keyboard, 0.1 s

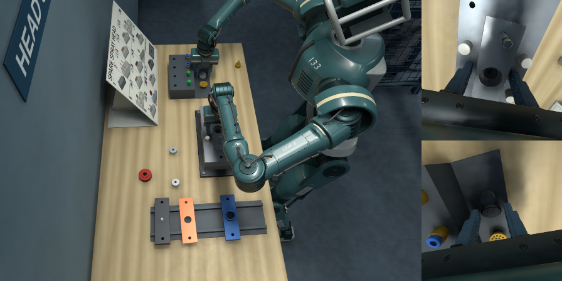R 22 1153 1123, -4 100 0, 100 4 8, 40. L 80 1098 786, 0 100 0, -100 0 -9, 62. Base. Camera 1179, 4 83 56, 100 -5 0

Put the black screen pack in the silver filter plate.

R> f1
